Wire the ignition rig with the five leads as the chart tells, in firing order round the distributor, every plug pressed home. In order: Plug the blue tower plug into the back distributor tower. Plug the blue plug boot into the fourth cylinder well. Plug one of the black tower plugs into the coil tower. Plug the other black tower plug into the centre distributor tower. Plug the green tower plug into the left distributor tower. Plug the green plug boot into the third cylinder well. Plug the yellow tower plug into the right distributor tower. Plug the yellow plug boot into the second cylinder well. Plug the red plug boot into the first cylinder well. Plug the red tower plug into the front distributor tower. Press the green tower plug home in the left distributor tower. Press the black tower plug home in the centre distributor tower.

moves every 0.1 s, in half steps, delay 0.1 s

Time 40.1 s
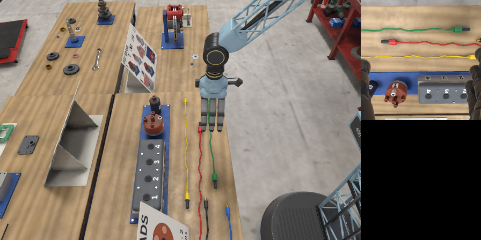C550 R521695427500600500494500400153t500408676i530590678m500590678r470590678e606548413

hold
Ri500503499r500503499
Ri500513494r500513494
Ri500520490r500520490
Ri500528482r500528482
Ri500522485r500522485
Ri500515489r500515489
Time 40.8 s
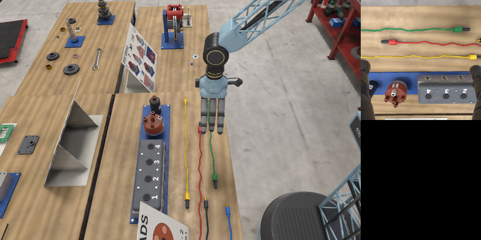C550 R521695427500600500494500400153t500407676i530614666m500590678r470614666e606548413

Ri500507494r500507494
hold
hold
R500500494500502500500t500504500m500497500
R502502485501506502500t500507500m500493500
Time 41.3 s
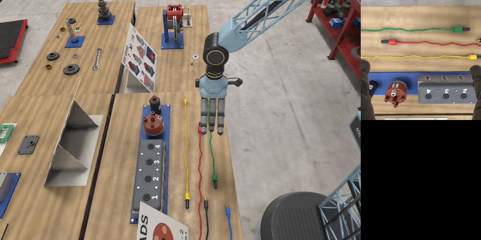C550 R522695427500600500493500400153t500408676i530621660m500589678r470621660e606548412

R505504474501512504500t500510500m500490500
R508506462500518506500t500511500m500490500
R511508451500524508500t500510499m500490499
R510510443503528510500t500508499m500490499
R508514437503530510500t500506499m500489499
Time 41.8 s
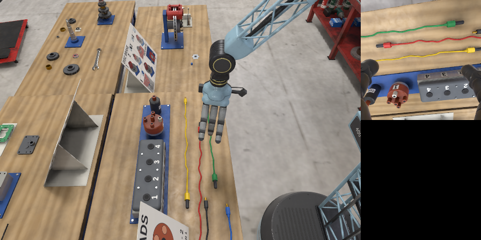C550 R523697418495600501479500402129t500422676i530621660m500575678r470621660e606545407

R506514436503530510500t500506500m500489500
R507512438503530510500t500507500m500489500
R507510433505530509500t500508500m500489500
R507510431505530509500t500508500m500489500
R507512433507528508500t500509500m500489500e495492441
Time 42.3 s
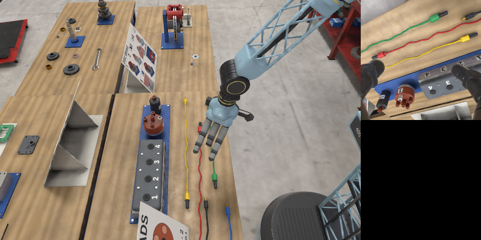C550 R525700402488599507452500412104t500431676i530621660m500558678r470621660e605541392

R508512437507528508500t500509500m500488500e495496449
R508512437507530508500t500509500m500488500e494496445
R507510439507528508500t500509500m500488500
R506508444506524507500t500509500m500488500
R505504459504520505500t500509500m500488500
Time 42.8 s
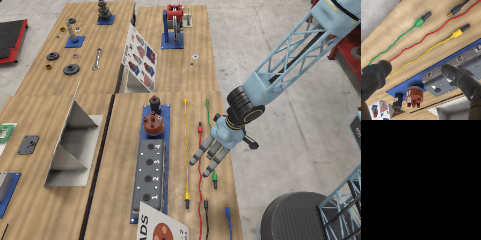C550 R526703386483597516432500427075t500443676i530621660m500541678r470621660e604540377

R504504472503514503500t500509500m500488500
R503504482502508501500t500510500m500495500
Rt500512500m500496500
Rt500512500
Rt500512500
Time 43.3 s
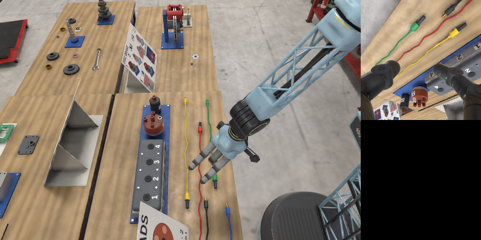C550 R527704380483597519425500434050t500457676i530621660m500529678r470621660e603540366

Rt500512500
Rt500504499i500503497m500491498r500503497
Rt500501500i500504497m500500501r500504497
R501504496500504500500t500502500m500501501
R503512489502508501500t500507499i500503497m500495499r500503497
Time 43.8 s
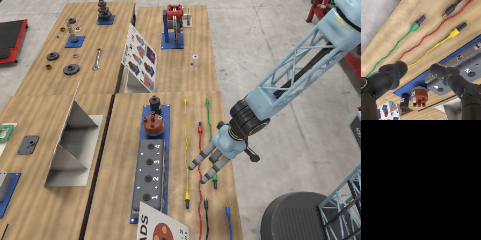C550 R527704380483597519425500434035t500467676i530622659m500525678r470622659e603540366

R504524478505512503500t500514497i500497502m500482494r500497502
R507532467506516505500t500502500i500501499m500502500r500501499
R507542460506522505500e471528431
R507548454507528504500e466536429
R507554452510530505500e464544419
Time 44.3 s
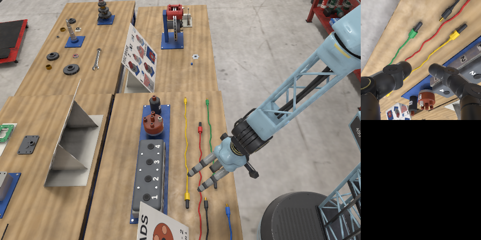C550 R529712373483595525416500446029t500472675i530624658m500525677r470624658e599544354

R507556448510530505500
R510556449510530505500
R508556450509530503500
R509556447511530503500
R511558447511530503500
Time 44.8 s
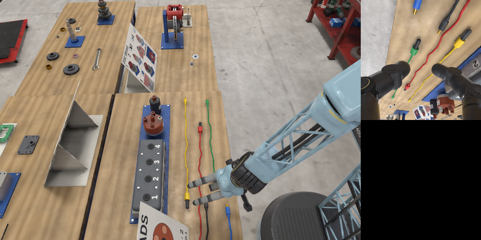C550 R531728359490592538403500474034t500471676i530624657m500527678r470624657e589560328

R511558445511530501500
R507556448511530501500
R507552452509526502500
R506546458509524502500
R507536467506518500500
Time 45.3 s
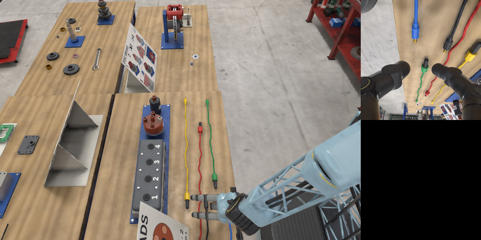C550 R533740347499588547400500497034t500471676i530624657m500527678r470624657e585574313

R504528478504514499500
R502516487502508499500
hold
hold
hold
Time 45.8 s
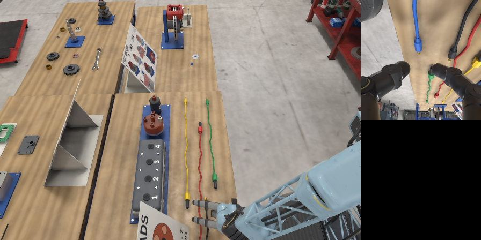C550 R534745343503586550400500506034t500471676i530624657m500527678r470624657e583581307

hold
hold
R504508505501498502500
R505516511499496504500
R508528514499494504500
R508536514499492504500
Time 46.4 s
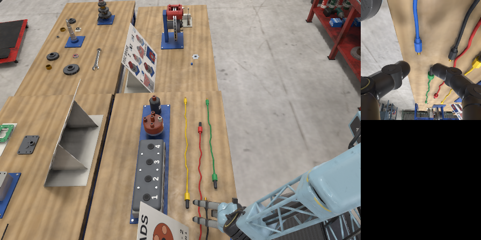C550 R535747344501587550400499505034t500471676i530624657m500527678r470624657e583582306

R510550518502492506500
R510556518500494506500
R506556515
R502546514
R499534511
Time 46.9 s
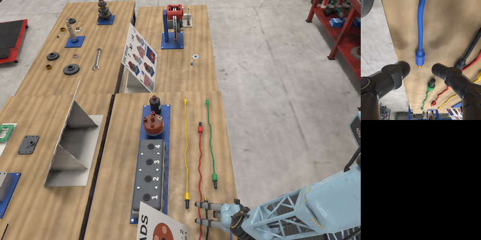C550 R537759348496587550400495500034t500471676i530624657m500527678r470624657e581592299

R502524508
R501514504
hold
Rt500498501
Rt500497501
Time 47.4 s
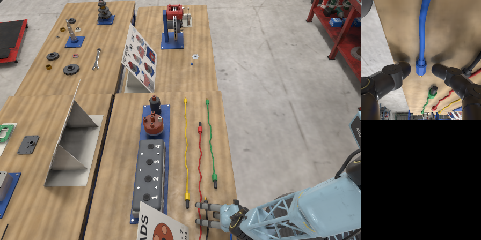C550 R537764350496587550400496500032t500472675i530624657m500527678r470624657e579597298

Rt500499501m500499500
R499504502t500503501m500495500
R499500502
Rm500495500
Rt500504500m500495500
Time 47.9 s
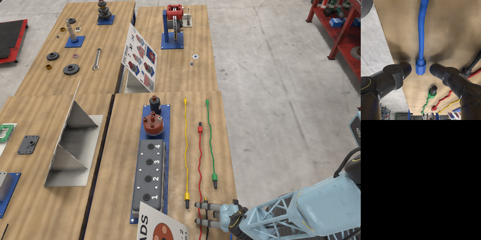C550 R537764350496587550400496500027t500474676i530624657m500523678r470624657e579596299

Rt500505500m500495500
Rm500495500
Rt500505500m500495500
Rt500505500m500495500
Rm500495500
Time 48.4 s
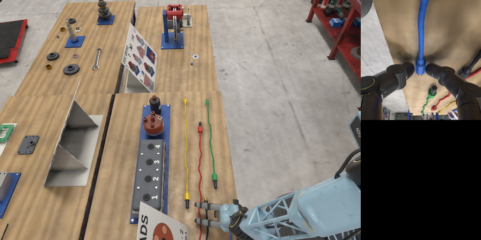C550 R537764350496587550400495500015t500479676i530624657m500517678r470624657e579596298

Rt500505500m500495500
Rt500504498i500499501m500492497r500499501
R500502500i500497503r500497503
Rt500506498i500495504m500491496r500495504
Rm500492497
Ri500498502r500498502
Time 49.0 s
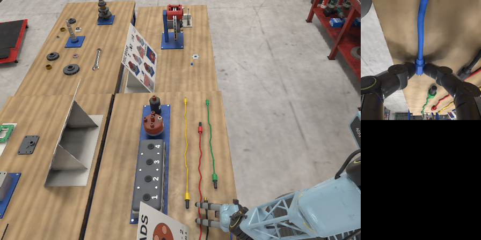C550 R537764350495587550400495500010t500480676i530621660m500514678r470621660e580597298

Ri500498502r500498502
R500500500
R500496500i500499500r500499500
R500492500i500501499r500501499
R499486498i500499500r500499500
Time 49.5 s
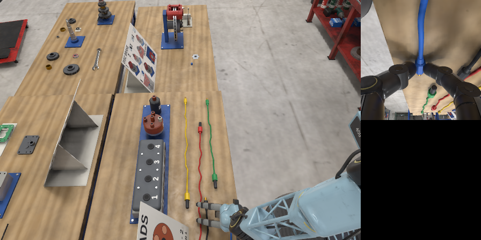C550 R537763350495587550400495500008t500482676i530618663m500513678r470618663e580596298

R499480498i500497503r500497503
R499474498t500503499i500495503m500496499r500495503
R499470498t500503499i500495504m500496499r500495504
R499472498t500504499i500498501m500495498r500498501
R500476500t500500501i500511491m500502502r500511491
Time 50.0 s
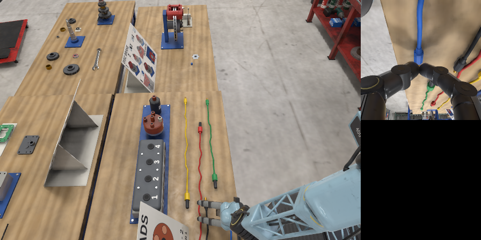C550 R536757349495587549400495499000t500486674i530614666m500506676r470614666e582591299

R502484499t500502501i500511491m500500502r500511491
R502488499t500502501m500500502
Rt500504501
Rt500504500
Rt500506498i500499501m500491496r500499501
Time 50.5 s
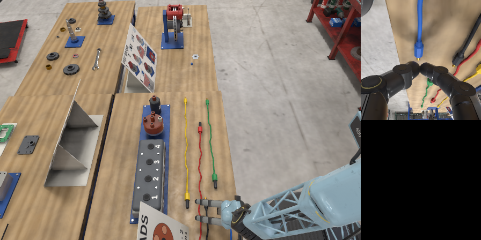C550 R537754349495587550400495500000t500487676i530624657m500508678r470624657e583588301

Rt500516492i500494505m500474487r500494505
Ri500493506m500473486r500493506
Rt500507498i500495504m500484493r500495504
Rt500476508i500501500m500519506r500501500
Rt500445509i500505496m500557508r500505496
Rt500423499i500506495m500571504r500506495
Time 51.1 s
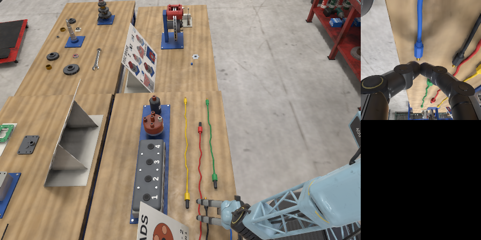C550 R537754349495587550400495500009t500481680i530620661m500512680r470620661e583588301

Rm500564496
Rt500466493m500539491
Rt500483494
Rt500491497
Rt500496498m500501499
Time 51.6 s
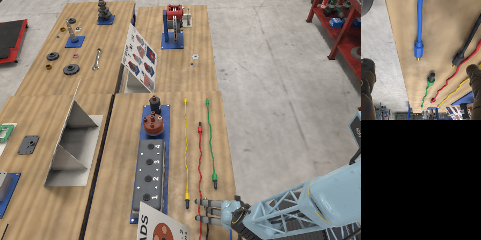C550 R537754349495587550400495500152t500413678i530624657m500588679r470624657e583588301

Rt500502499m500496500
Rt500507499m500492500
Rt500510499m500490500
Rt500510499m500490499
Rt500509499m500490499
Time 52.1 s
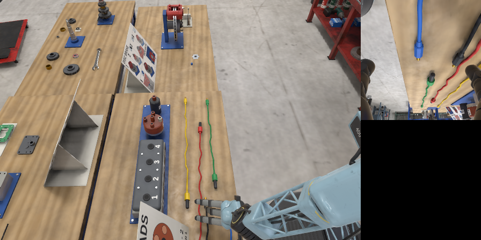C550 R537754349495587550400495500143t500416677i530625657m500581679r470625657e583588301

Rt500507500m500490500
Rt500506500m500490500
Rt500506500m500489500
Rt500507500m500488500
Rt500508499m500488500
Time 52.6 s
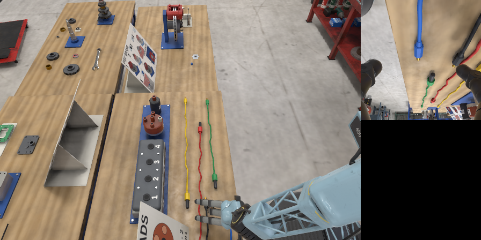C550 R537754349495587550400495500116t500427676i530625657m500566678r470625657e583588301

Rt500508499m500488500
Rt500508500m500489500
Rt500508500m500489495
Rt500509500m500488490
Rt500510500m500489486
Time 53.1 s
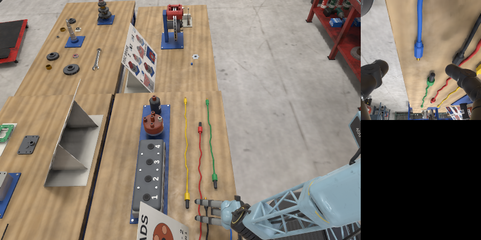C550 R537754349495587550400495500084t500439676i530625657m500545675r470625657e583588301

Rt500510500m500490487
Rt500509499m500490492
Rt500510494m500490496
Rt500511489
Rt500511484m500497499
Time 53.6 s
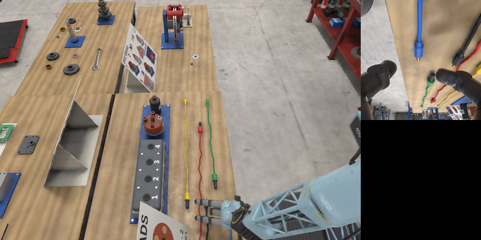C550 R537754349495587550400495500053t500453673i530625657m500529661r470625657e583588301

Rt500510487m500498500
Rt500510492
Rt500508497m500499500
Rt500506500
Rt500495504i500499500m500496499r500499500
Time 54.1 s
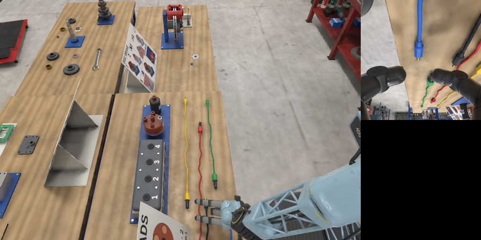C550 R537754349495587550400495500035t500468657i530625657m500526660r470625657e583588301

Rt500503501i500500499m500499500r500500499
Ri500501499r500501499
Rt500505498
Rm500501500
hold
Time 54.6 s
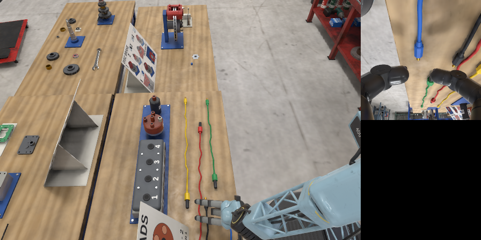C550 R537754349495587550400495500030t500471659i530625656m500525660r470625656e583588301

hold
R501502502498500499500
R501506502493500498500
R500510506487500498500
R500512506482500497500
R502518508478500496500
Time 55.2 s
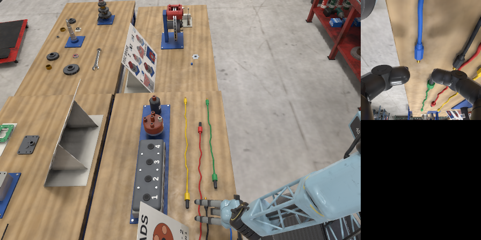C550 R537755349496589546400496500030t500472658i530625656m500525660r470625656e581587305

R502524508474502495500
R501532510475502495500
R500534508480502496500
R502536506487500498500
R501532502
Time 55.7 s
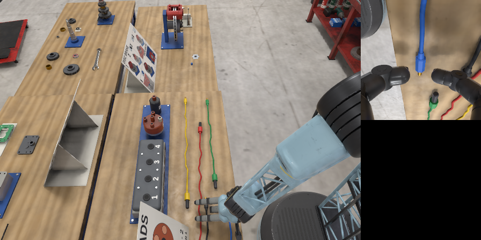C550 R537762351500596529400500501030t500472658i530625656m500525660r470625656e570585324

R502526501
R501518502
hold
hold
Ri500499501
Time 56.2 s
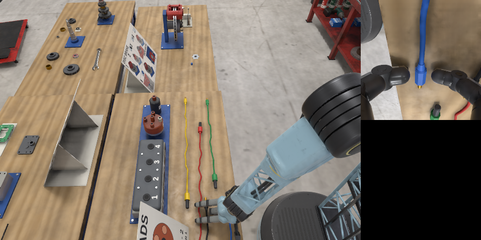C550 R537768351500597526400500500030t500472658i530625656m500525660r470625656e567590326

R500502500
Rt500501500m500498500
Rt500505500m500495500
hold
Rm500495500
Rt500503500m500495500
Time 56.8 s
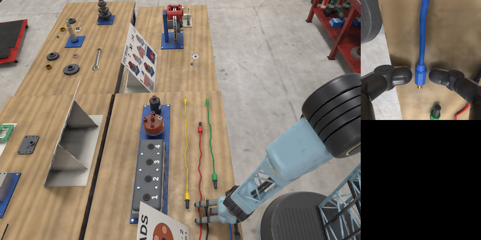C550 R537768351500597526400500500021t500476658i530625656m500520660r470625656e567590325

Rt500503500m500495500
Rt500503500m500495500
Rt500504500m500495500
Rt500504500m500498500
Rt500501499m500497499r500499501
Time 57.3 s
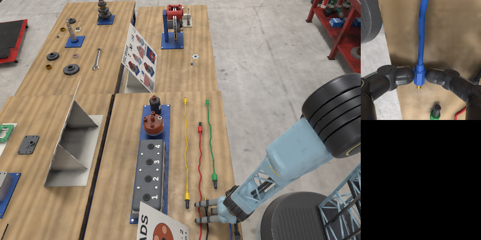C550 R537768351500597526400500500013t500479659i530625656m500515661r470625656e567590325

Rt500503498i500494505m500494497r500495505
Rt500505497i500493506m500490495r500493506
Ri500493506r500493506
Ri500493506r500492506
Ri500492506r500492506
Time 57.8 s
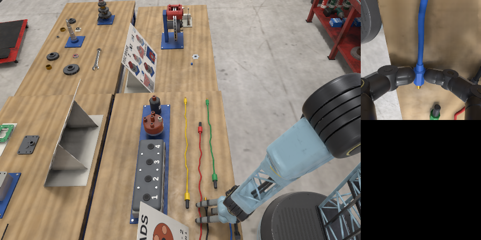C550 R537768351500597526400499500011t500480658i530623658m500514660r470618662e567590325

Rr500492506
Ri500492506r500492505
Ri500492506r500492505
Rr500492505
R502504501i500492506r500492505
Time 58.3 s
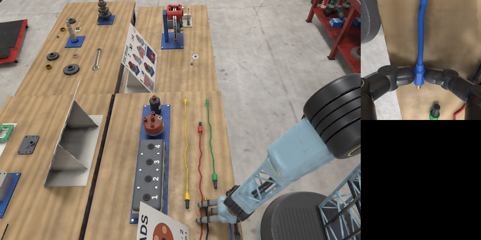C550 R537768351499597525400499501011t500480658i530620661m500514660r470609669e567590325

hold
R502500501
R504498501i500492506r500493504
R504494501
R502488501i500492505r500495503
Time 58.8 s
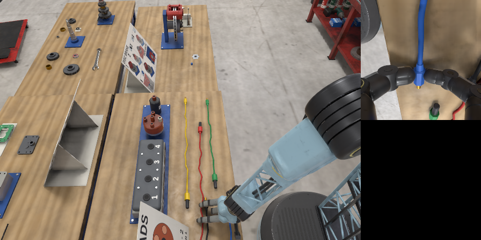C550 R537767351499597526400498500011t500480658i530615664m500514660r470604672e568589324

R502484501i500492505r500495502
R500480500i500492505
R499478498i500492505r500498501
R499478498i500492505r500496502
R500480500i500492504
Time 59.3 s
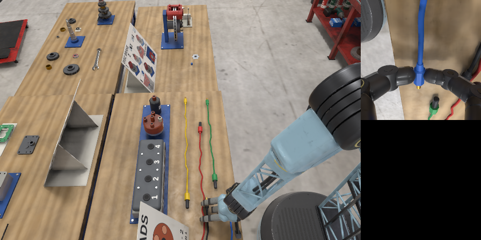C550 R537763351500597526400500500011t500480658i530605671m500514660r470599675e569585327

R498484501i500492504r500497501
R498488501
R498492499
R500494500
hold
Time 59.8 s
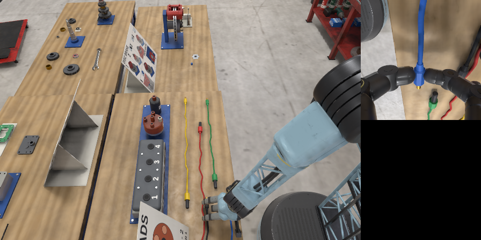C550 R536759350500597526400500500011t500480658i530596675m500514660r470595676e570582328

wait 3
R500500500
hold
R500498500t500509495i500502499m500486492r500503499
R500496500t500514492i500503499m500479487r500504498
R500492500t500515491i500501500m500477485r500501499
R500488500i500499501r500499500
R500488500i500497501r500497501
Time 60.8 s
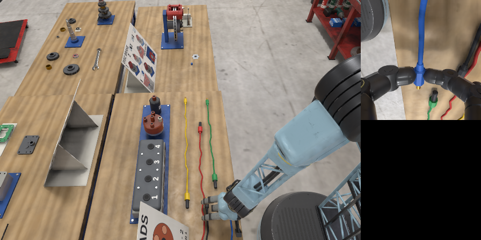C550 R537759351500597526400500500010t500481658i530598675m500514660r470598675e571581328

R500490500
R500494500
hold
hold
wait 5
R500488494e505488509
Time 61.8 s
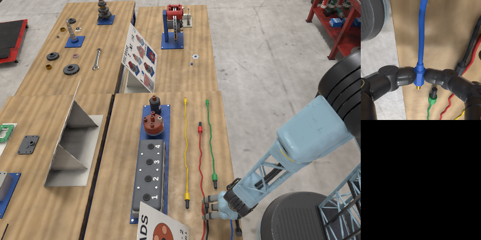C550 R536756350500597526400500500010t500481658i530595676m500514660r470595676e572579329

R500474485
R498456478498500501500
R498446471
R498432465498502499500
R497424461496502499500
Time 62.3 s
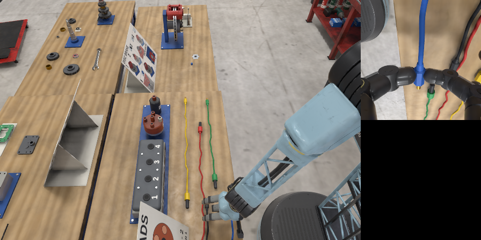C550 R536749346500597525400500500010t500481658i530595676m500514660r470595676e576573331

R495418462494500500500
R494418466
R493418469496500499500
R491418471494500500500
R492414473491500498500
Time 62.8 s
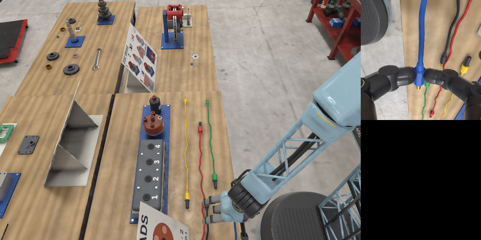C550 R535726336499598521400499501010t500481658i530595676m500514660r470595676e589555339

R493410475493500498500
R494410479493500498500
R495410483491500498500
R495410489491502498500
R494410493491502498500
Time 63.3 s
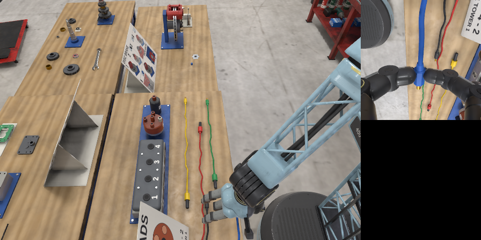C550 R533705330500599515400500500010t500481658i530595676m500514660r470595676e599545347

R494408495491500498500
R494406495489500499500
R497406497489502499500
R497408497487502500500
R494410495487502500500
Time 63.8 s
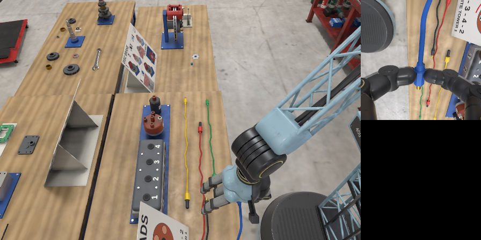C550 R532681329500600507400500501010t500481658i530595676m500514660r470595676e613536356

R493410496487500500500
R491408497487500500500
R489410499485502498500
R483410507483502499500
R476414518483502499500
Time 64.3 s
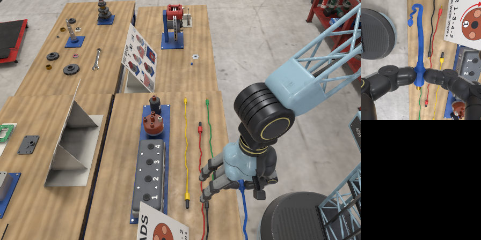C550 R530657327500600495400500502010t500481658i530595676m500514660r470595676e625530362

R465420531484502501500
R458432542484504501500
R451442552484504501500
R447450560485502498500
R443456561485502500500
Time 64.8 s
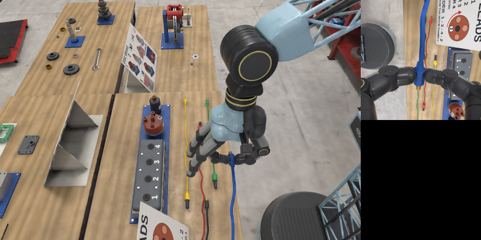C550 R521638335499598481400499504010t500481658i530595676m500514660r470595676e628528368

R438462560487502500500
R437468561487502500500
R433474562488502501500
R428486561490502501500
R428494559490500501500
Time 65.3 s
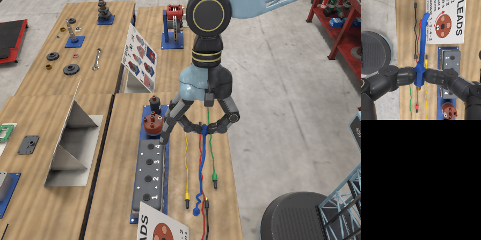C550 R505628350499595470400500506010t500481657i530595676m500514660r470595676e618532374

R425498556492500500500
R426498553492500502500
R425496551492502502500
R423496550494500502500t500514493i500499501m500476484r500499501
R421500550494500502500
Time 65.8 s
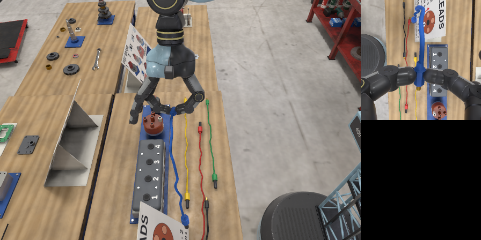C550 R486627365498593464400500506010t500481657i530595676m500514660r470595676e601542382

R424502547
R440502537496502501500
R456500528
R465500523496500501500
R465498523
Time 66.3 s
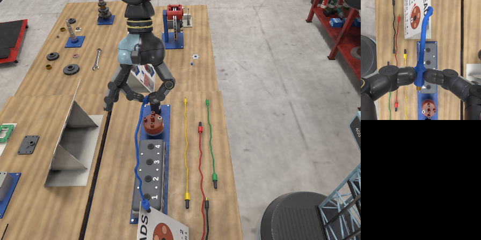C550 R469627375498592461400501506009t500481658i530594677m500514660r470594677e585556388

R466500525
R465500523498500501500
R470500519496500501500
R474500518
R479500514
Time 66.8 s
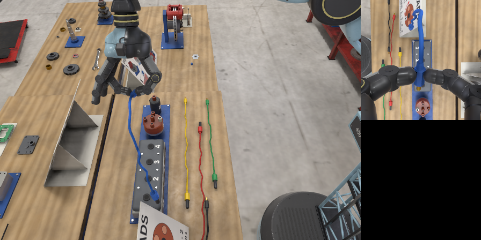C550 R460626381498591459400500506009t500481658i530594677m500514660r470594677e576566392

R486500508
R493500504
hold
hold
hold
